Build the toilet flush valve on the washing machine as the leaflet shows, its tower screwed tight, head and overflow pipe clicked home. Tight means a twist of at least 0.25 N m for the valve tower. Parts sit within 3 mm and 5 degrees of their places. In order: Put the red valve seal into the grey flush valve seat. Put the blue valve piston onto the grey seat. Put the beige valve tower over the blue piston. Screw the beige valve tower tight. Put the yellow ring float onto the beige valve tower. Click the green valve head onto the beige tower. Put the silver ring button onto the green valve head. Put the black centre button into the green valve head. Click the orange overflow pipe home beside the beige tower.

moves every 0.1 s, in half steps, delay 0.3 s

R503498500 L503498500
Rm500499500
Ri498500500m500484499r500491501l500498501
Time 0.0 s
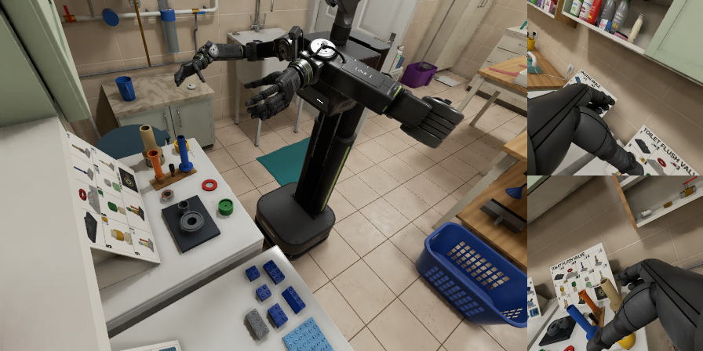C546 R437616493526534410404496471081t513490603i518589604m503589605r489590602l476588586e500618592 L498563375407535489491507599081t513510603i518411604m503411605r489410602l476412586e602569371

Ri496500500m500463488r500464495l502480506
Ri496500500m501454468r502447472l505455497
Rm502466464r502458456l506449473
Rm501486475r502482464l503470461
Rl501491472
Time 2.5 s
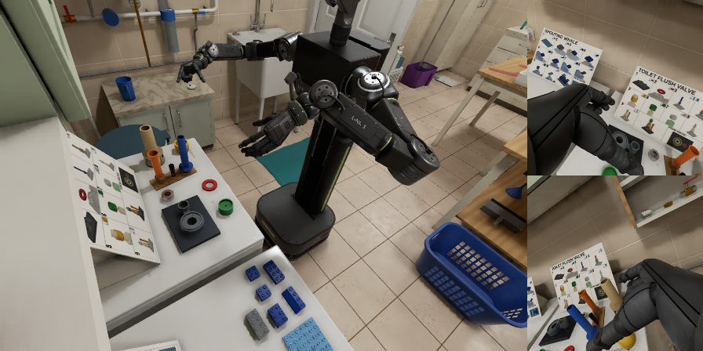C546 R437616493526534410404496471060t513489603i513588604m505537563r492533556l482532550e500618592 L500596382425559529531493595081t513510603i518411604m503410605r489410602l476412586e606598370

L551558486493518489500e555538525
L553552487492516491500e556532526
L553546487491514492500e553524527
L550542487489514491500e550516524
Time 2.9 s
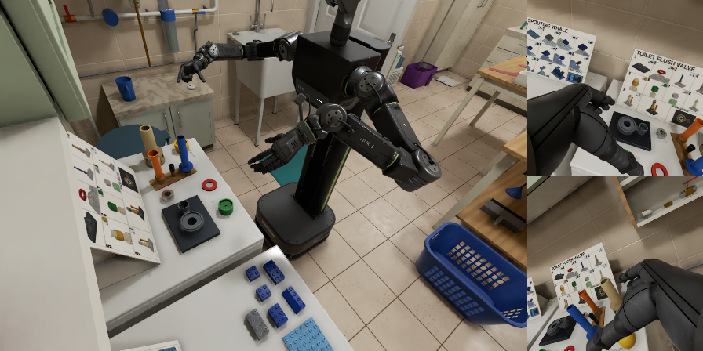C546 R437616493526534410404496471060t513489603i513588604m505537563r492533556l482532550e500618592 L508608380433564538543492590081t513510603i518411604m503410605r489410602l476412586e615609374

L546536489489512491500e544510522
L542530491488512493500e540504521
L539524494490510494500e537500518
L534520494490510494500
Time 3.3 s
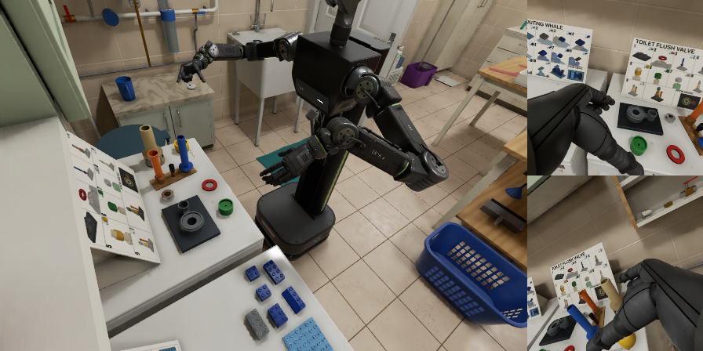C546 R437616493526534410404496471060t513489603i513588604m505537563r492533556l482532550e500618592 L519618377441571539552496585081t513510603i518411604m503410605r489410602l476412586e628614379

L528516495492508494500
L521510497494506495500e518494507
L515508497495504496500e512492505
Le509494502
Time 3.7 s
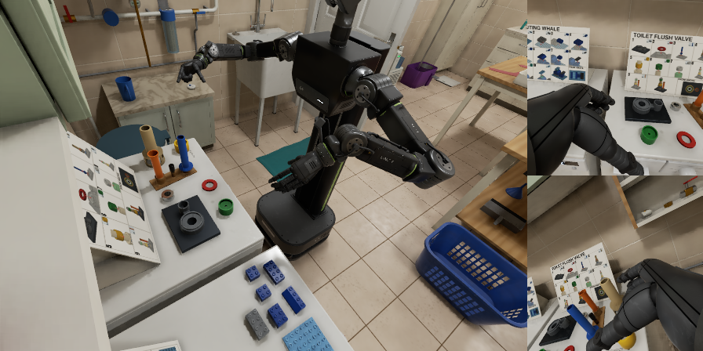C546 R437616493526534410404496471060t513489603i513588604m505537563r492533556l482532550e500618592 L525622376446575538557499582081t513510603i518411604m503410605r489410602l476412586e634614382

hold
hold
hold
hold
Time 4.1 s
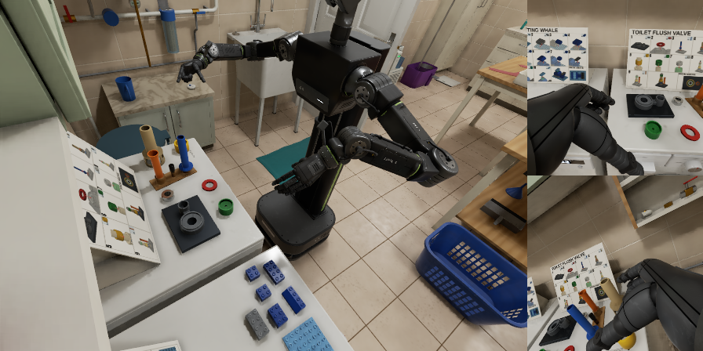C546 R437616493526534410404496471060t513489603i513588604m505537563r492533556l482532550e500618592 L527623376448577538558500581081t513510603i518411604m503410605r489410602l476412586e635613383

L503498503
hold
L503498503
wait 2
R502496501 L504496501
R502490501e500492500 L504490501e500490500
R503478503e500480500 L502478501e500478500
R503464503e500464500 L502464501e500464500
R503452503e500454500 L502452501e498454499
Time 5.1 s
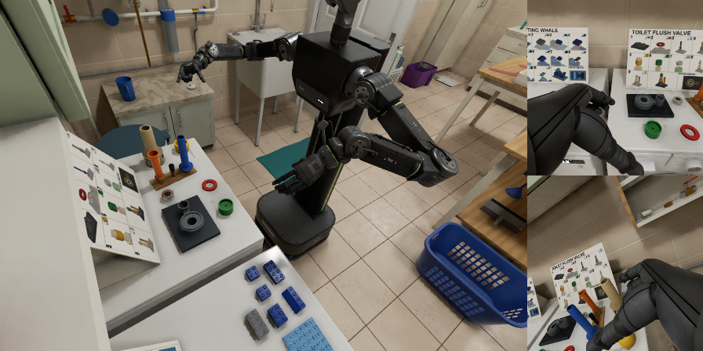C546 R437616493526534410404496471060t513489603i513588604m505537563r492533556l482532550e500618592 L527623376448577538558499581081t513510603i518411604m503410605r489410602l476412586e636613383

R502440501e497446500 L503440500e500446497
R503438500e497444500 L503438500e498442496
R503442500e497446500 L503442500e500446497
R502450501e500452500 L502452501e500452500
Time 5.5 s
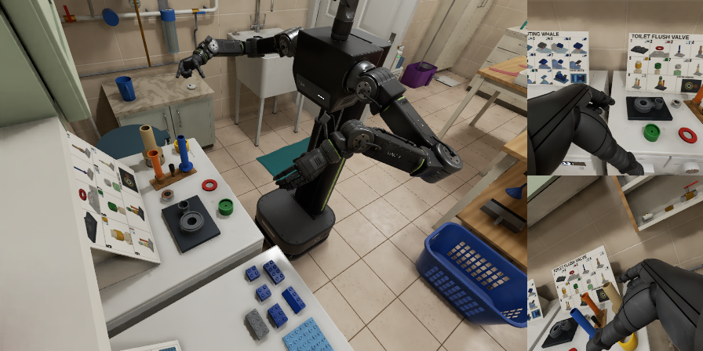C546 R437610493526534410404496471060t513489603i513588604m505537563r492533556l482532550e500612592 L527617376448577538558499581081t513510603i518411604m503410605r489410602l476412586e636608383

R502452501e500454500 L502452501e500452500
R502452501e500452500 L502452501e500452500
R502450501e500450500 L503448503e500450500
R502448501e500450500 L503448503e500450500
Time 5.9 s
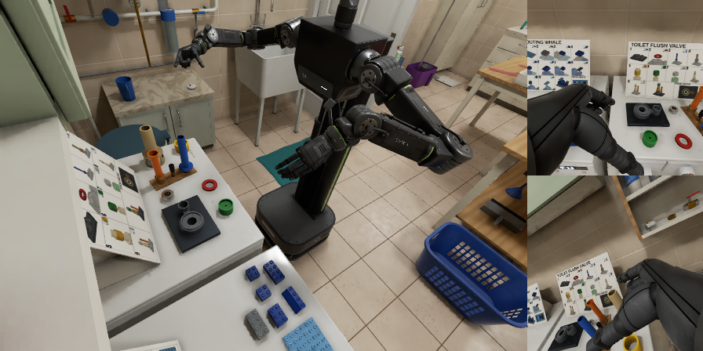C546 R437600493526534410404496471060t513489603i513588604m505537563r492533556l482532550e499602592 L527607376448577538558499581081t513510603i518411604m503410605r489410602l476412586e635598383

R504448501e500450500 L502448501e500450500
R504450501e500450500 L502450501e500450500
R502448501e500450500 L503450500e500448500
R502448501e498450499 L503450500e500448500
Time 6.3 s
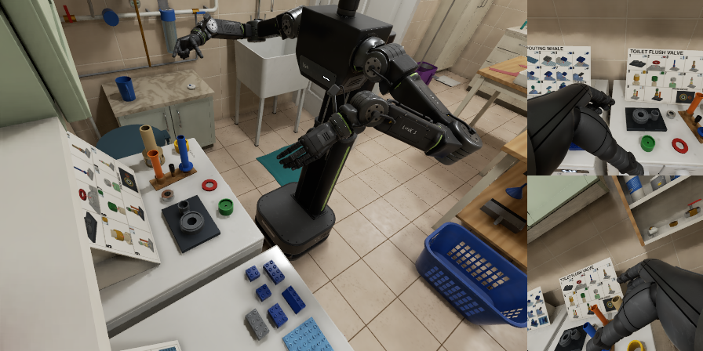C546 R437590493526534410404496471060t513489603i513588604m505537563r492533556l482532550e499591592 L527596376448577538558499581081t513510603i518411604m503410605r489410602l476412586e635586383

R502450501e500450500 L502450501e500450500
R503450500e500450500 L503448503e500450500
R502450501e500450500 L503450503e500450500
R503454503e501452498 L503456500e502454501
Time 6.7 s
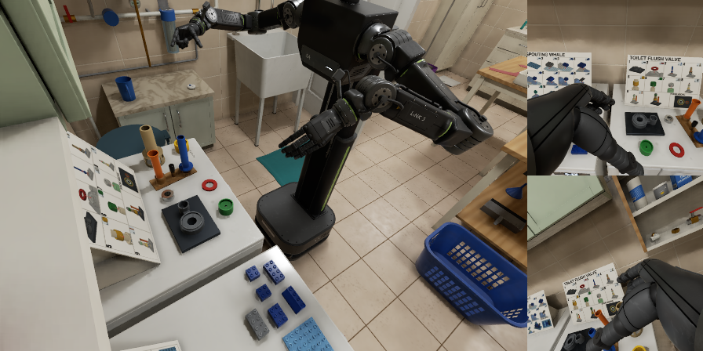C546 R437580493526534410404496471060t513489603i513588604m505537563r492533556l482532550e499582592 L527587376448577538558499581081t513510603i518411604m503410605r489410602l476412586e635577383

R503466503e503460500 L503466500e502462504
R504480501 L502480501e499476502
R503492500 Le500490500
hold
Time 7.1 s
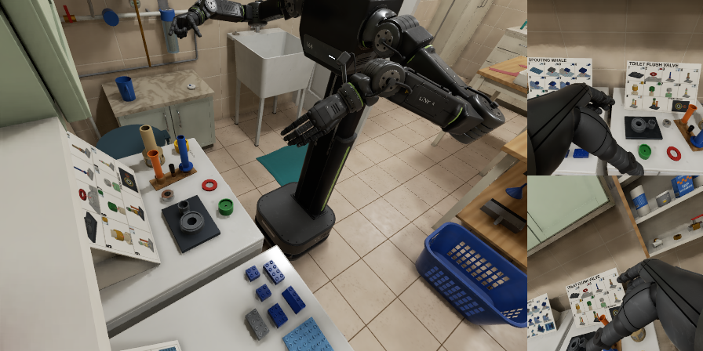C546 R437572493526534410404496471060t513489603i513588604m505537563r492533556l482532550e500573592 L527579376448577538558499581081t513510603i518411604m503410605r489410602l476412586e636569383

hold
hold
L504498501
hold
